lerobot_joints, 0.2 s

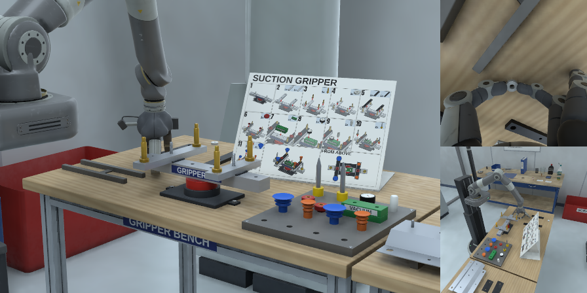R joints -11 54 14 98 -30 32 -19, 586 220 4, 3 3 -100, 65 75 5, 17, tips 0 -24 157, 30 114 166, 0 16 159, -30 113 166. Torso joints 901. Base. Camera -641 -1367 555, 66 71 -24, 73 -68 -1
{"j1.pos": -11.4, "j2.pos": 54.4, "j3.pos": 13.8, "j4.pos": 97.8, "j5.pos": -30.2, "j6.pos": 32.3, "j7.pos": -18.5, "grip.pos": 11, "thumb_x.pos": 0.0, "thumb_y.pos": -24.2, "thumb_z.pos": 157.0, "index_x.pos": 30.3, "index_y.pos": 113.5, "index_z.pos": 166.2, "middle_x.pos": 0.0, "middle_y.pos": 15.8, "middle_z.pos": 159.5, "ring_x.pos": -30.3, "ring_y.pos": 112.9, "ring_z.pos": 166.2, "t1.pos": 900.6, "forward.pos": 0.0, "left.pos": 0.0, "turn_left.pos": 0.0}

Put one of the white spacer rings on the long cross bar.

{"j1.pos": -11.3, "j2.pos": 54.4, "j3.pos": 13.9, "j4.pos": 97.9, "j5.pos": -30.2, "j6.pos": 32.4, "j7.pos": -18.5, "grip.pos": 1, "thumb_x.pos": 0.0, "thumb_y.pos": -22.1, "thumb_z.pos": 156.3, "index_x.pos": 30.3, "index_y.pos": 107.5, "index_z.pos": 170.2, "middle_x.pos": 0.0, "middle_y.pos": 12.2, "middle_z.pos": 157.7, "ring_x.pos": -30.3, "ring_y.pos": 105.0, "ring_z.pos": 171.1, "t1.pos": 900.5, "forward.pos": 0.0, "left.pos": 0.0, "turn_left.pos": 0.0}
